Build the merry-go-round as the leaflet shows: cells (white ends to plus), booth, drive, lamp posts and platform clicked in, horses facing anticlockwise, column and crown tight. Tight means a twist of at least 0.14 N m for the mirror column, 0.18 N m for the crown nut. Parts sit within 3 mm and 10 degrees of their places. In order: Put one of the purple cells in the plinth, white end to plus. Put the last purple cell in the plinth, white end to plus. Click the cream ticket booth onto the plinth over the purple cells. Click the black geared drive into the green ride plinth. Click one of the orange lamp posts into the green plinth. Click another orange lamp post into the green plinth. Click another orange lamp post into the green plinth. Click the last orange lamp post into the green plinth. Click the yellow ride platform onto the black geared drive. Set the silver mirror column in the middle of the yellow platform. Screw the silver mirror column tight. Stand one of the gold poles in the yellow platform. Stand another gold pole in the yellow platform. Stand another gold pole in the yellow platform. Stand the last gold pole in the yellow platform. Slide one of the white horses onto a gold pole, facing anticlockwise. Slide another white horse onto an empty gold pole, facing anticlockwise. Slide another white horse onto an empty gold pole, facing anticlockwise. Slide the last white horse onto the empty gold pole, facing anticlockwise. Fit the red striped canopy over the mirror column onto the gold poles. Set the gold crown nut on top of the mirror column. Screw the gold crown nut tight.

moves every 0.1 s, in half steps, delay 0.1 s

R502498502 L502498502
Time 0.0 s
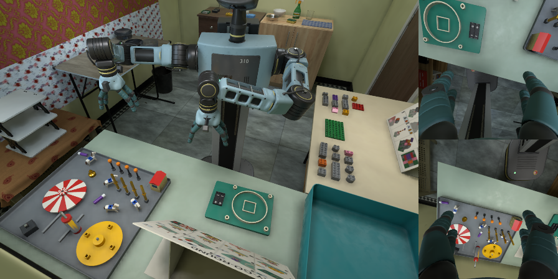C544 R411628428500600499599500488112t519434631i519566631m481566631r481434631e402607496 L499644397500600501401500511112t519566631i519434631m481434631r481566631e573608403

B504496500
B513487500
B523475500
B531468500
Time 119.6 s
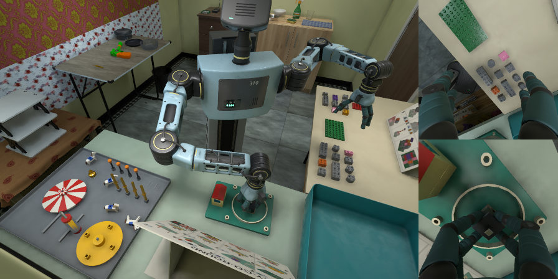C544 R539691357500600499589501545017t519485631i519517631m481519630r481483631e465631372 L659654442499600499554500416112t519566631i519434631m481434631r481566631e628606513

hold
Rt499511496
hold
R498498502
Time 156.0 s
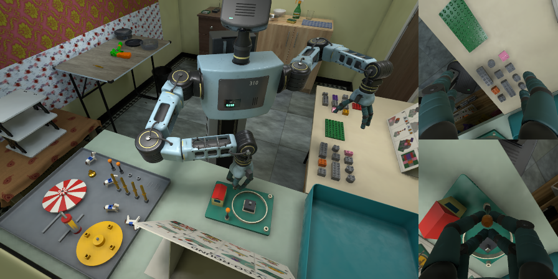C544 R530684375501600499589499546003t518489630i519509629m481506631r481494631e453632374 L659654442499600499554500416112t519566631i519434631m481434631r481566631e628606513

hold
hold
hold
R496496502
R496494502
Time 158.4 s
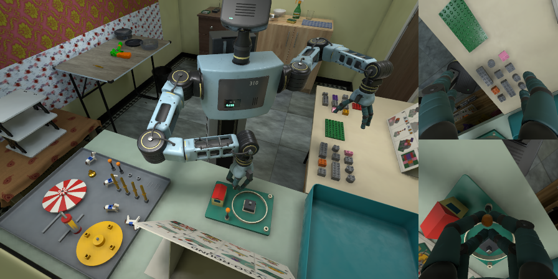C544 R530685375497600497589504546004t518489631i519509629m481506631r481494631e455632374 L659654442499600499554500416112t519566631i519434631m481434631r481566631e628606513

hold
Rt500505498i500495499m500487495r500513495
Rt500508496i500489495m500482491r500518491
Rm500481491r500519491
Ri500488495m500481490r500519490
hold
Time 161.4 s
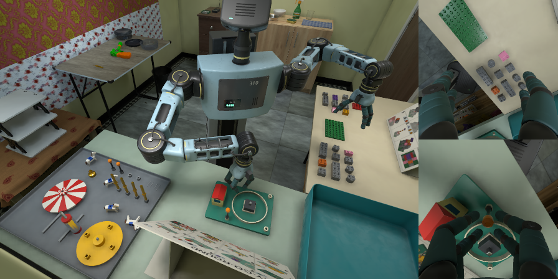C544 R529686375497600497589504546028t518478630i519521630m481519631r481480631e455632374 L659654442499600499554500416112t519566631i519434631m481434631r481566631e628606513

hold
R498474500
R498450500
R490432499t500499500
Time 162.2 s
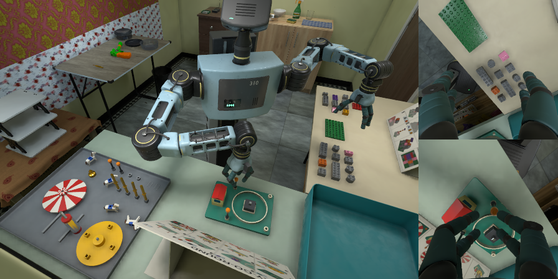C544 R525673374498600497589504545028t518478631i519522631m481522631r481478631e452628374 L659654442499600499554500416112t519566631i519434631m481434631r481566631e628606513

R366460483502508500500
R359468486502510500500
R355474490500510500500
R353480496500512500500
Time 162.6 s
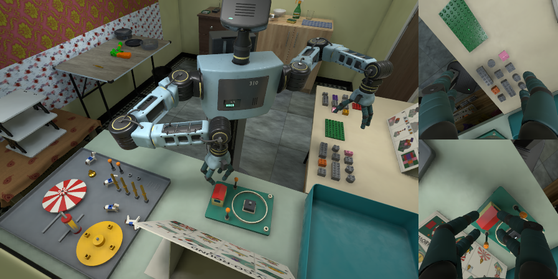C544 R501667371499600497591502541028t518478631i519522631m481522631r481478631e428622386 L659654442499600499554500416112t519566631i519434631m481434631r481566631e628606513

R352484501500512502500
R350490505500512502500
R350494509502512502500
R349498513502514500500
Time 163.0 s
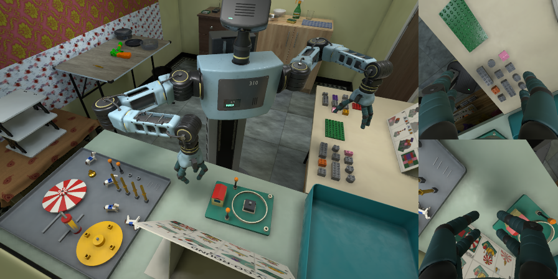C544 R481665370499600497593502535028t518478631i519522631m481522631r481478631e415618401 L659654442499600499554500416112t519566631i519434631m481434631r481566631e628606513

R351500519502514500500
R354500526500514500500
R358500536500514502500e484458647
R363502542500514502500
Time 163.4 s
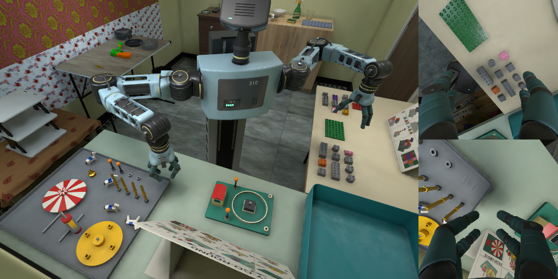C544 R457665373500600498596501528028t518478631i519522631m481522631r481478631e405610425 L658654443499600499554500416112t519566631i519434631m481434631r481566631e628606513

R365502548500514502500
R367508552502512500500
R368510558502512500500
R370514561502510500500e531480604
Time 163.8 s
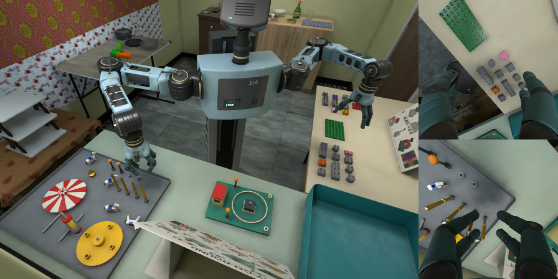C544 R435665380500600498598500521028t518478631i519522631m481522631r481478631e405604448 L658654443499600499554500416112t519566631i519434631m481434631r481566631e628606513

R372516565500510502500e535486592
R377522569500510502500
R381530569
R406536557500506502500
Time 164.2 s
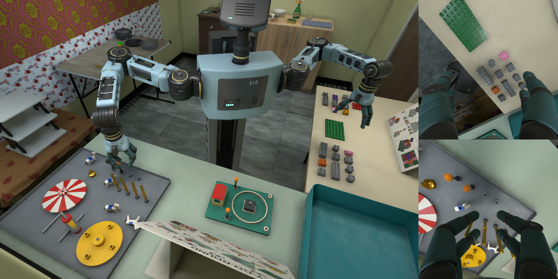C544 R414668390500600498599500516028t518478631i519522631m481522631r481478631e410601464 L658654443499600499554500416112t519566631i519434631m481434631r481566631e628606513

R435538539
R465534519
R484526507
R496518502
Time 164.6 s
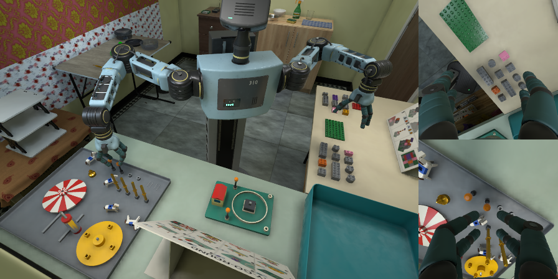C544 R403675396500600498599500514028t518478631i519522631m481522631r481478631e413600469 L658654443499600499554500416112t519566631i519434631m481434631r481566631e628606513

hold
R500504500
R500502498
hold
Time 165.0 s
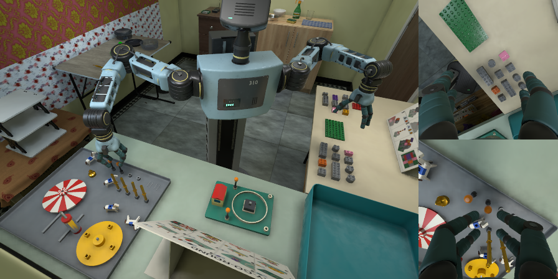C544 R403676396500600498599501514028t518478631i519522631m481522631r481478631e413600469 L658654443499600499554500416112t519566631i519434631m481434631r481566631e628606513

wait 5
R502500498
hold
hold
hold
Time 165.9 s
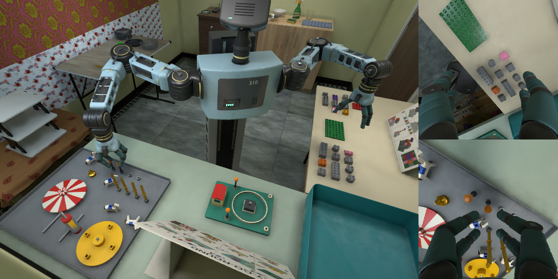C544 R403676396499600498599501514028t518478631i519522631m481522631r481478631e413600469 L658654443499600499554500416112t519566631i519434631m481434631r481566631e628606513

R500510498502502500500
R498522498
R496534498
R496540496500502500500
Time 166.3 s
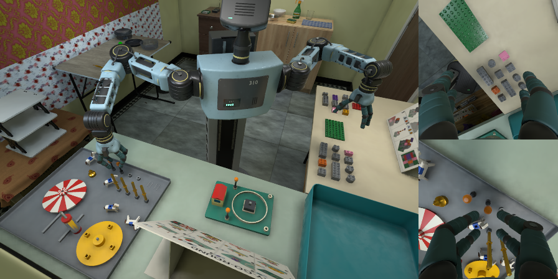C544 R403678396500600499599501513028t518478631i519522631m481522631r481478631e412600468 L658654443499600499554500416112t519566631i519434631m481434631r481566631e628606513

R498536498
R500526498e495508492
Re498510498
R502506498500500500500
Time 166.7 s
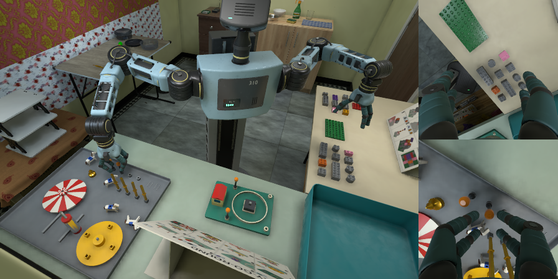C544 R403683395500600499599500513028t518478631i519522631m481522631r481478631e411601466 L658654443499600499554500416112t519566631i519434631m481434631r481566631e628606513

hold
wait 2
Rt500504500i500496500m500495500r500505500
hold
Rt500504500m500495500r500505500
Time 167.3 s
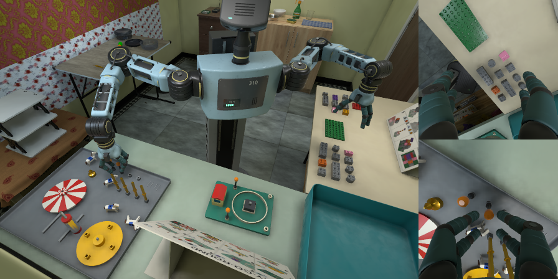C544 R403684395500600499599500513027t518478631i519521631m481522631r481478631e411602466 L658654443499600499554500416112t519566631i519434631m481434631r481566631e628606513

Rt500504500i500496500m500495500r500505500
Rt500504500i500496500m500495500r500505500
Rt500504500m500495500r500505500
Rt500504500i500496500m500495500r500505500
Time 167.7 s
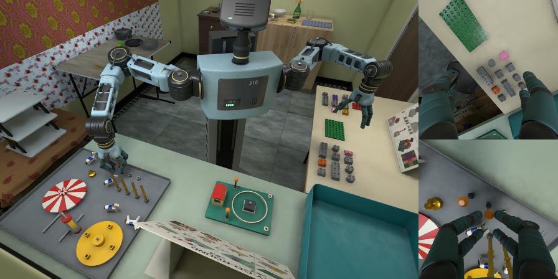C544 R403684395500600499599500513017t518484631i519517631m481515631r481484631e411602466 L658654443499600499554500416112t519566631i519434631m481434631r481566631e628606513

Rt500504500i500496500m500495500r500505500
Rt500499500i500501500m500495500r500505500
Rm500495500r500505500
Rm500495500r500505500
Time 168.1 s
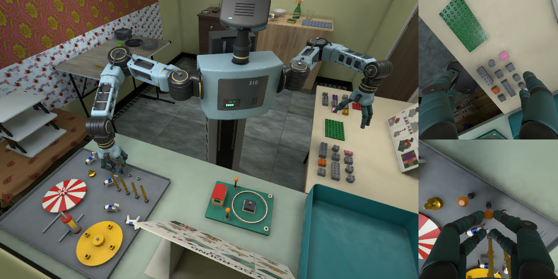C544 R403684395500600499599500513014t518486631i519516631m481510631r481490631e411602466 L658654443499600499554500416112t519566631i519434631m481434631r481566631e628606513

Rt500502499i500497499m500499499r500502499
Rt500506498i500492498m500495497r500505497
Rt500504500i500496500m500497500r500503500
Rt500501500i500498499m500497499r500503499
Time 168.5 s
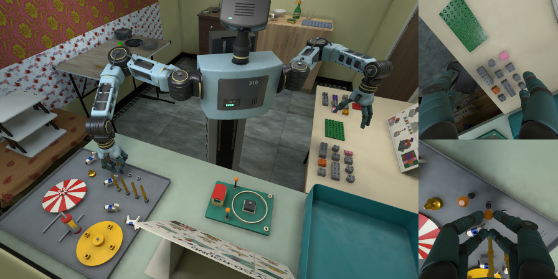C544 R403684395500600499599500513013t518486631i519515631m481507631r481493631e411602466 L658654443499600499554500416112t519566631i519434631m481434631r481566631e628606513

Rt500503498i500493497m500493497r500508497
Rt500504498i500492497m500492496
Rt500505498i500492497m500491496r500509496
hold
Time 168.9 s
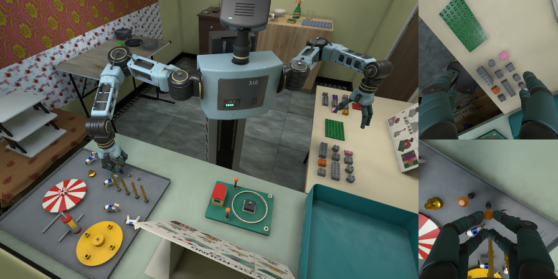C544 R403684395500600499599500513012t518487630i519514630m481506631r481494631e411602466 L658654443499600499554500416112t519566631i519434631m481434631r481566631e628606513

hold
R500494500
R500486500
R500476498
R502470498
R502470498
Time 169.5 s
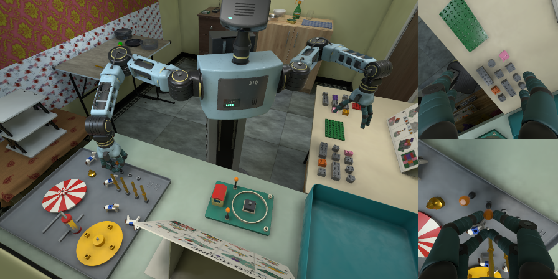C544 R403682395500600499599500513012t518487630i519514630m481506631r481494631e411602466 L658654443499600499554500416112t519566631i519434631m481434631r481566631e628606513

R500474500
R500482500
hold
hold
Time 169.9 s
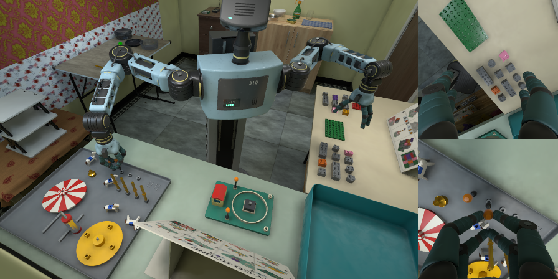C544 R403678395500600499599501512012t518487630i519514630m481506631r481494631e412601467 L658654443499600499554500416112t519566631i519434631m481434631r481566631e628606513

hold
R500500500
hold
R506492498
R518478493
R541460481
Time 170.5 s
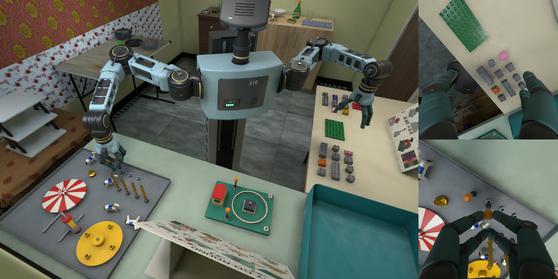C544 R403677395500600499599500513012t518487630i519514630m481506631r481494631e412601467 L658654443499600499554500416112t519566631i519434631m481434631r481566631e628606513

R572446467
R601444453
R624452445500498500500e474514448
R636462440
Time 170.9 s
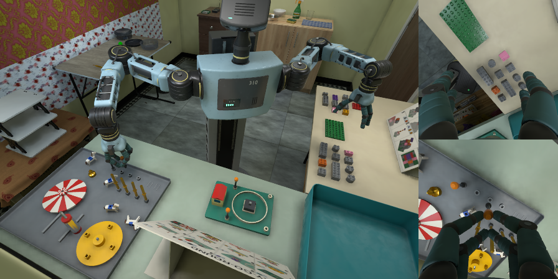C544 R415669390499600499599501513012t518487630i519514630m481506631r481494631e411600465 L658654443499600499554500416112t519566631i519434631m481434631r481566631e628606513

R638466440500498498500
R636468440500498498500
R634472440
R634476440500496498500
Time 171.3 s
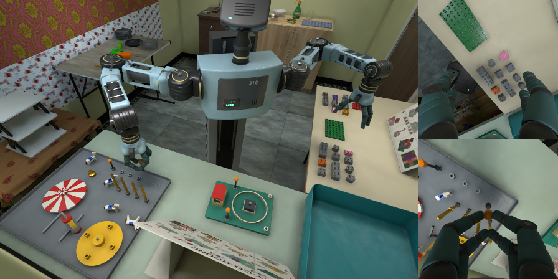C544 R437663381499600499599501514012t518487630i519514630m481506631r481494631e406603452 L658654443499600499554500416112t519566631i519434631m481434631r481566631e628606513

R638482440
R638484438500496498500
R636486438
R636488438500496498500
